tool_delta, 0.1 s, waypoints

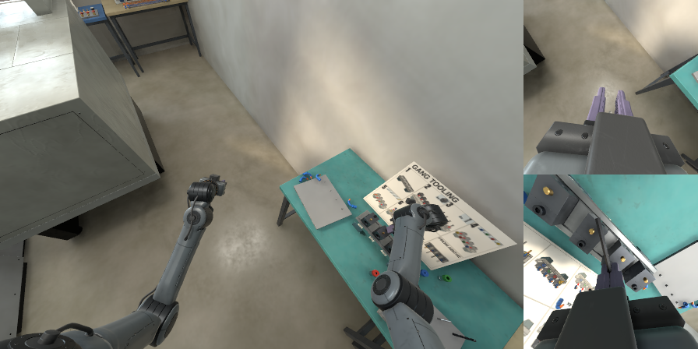R 582 799 183, 0 100 1, -100 0 9, 5. L -188 691 367, 4 79 61, 97 12 -22, 22. Base. Head 15 60. Camera 1794, 0 86 51, 100 0 0

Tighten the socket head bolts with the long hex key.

R500502502500500524495 L500499500500500501500 B500500500 E497500
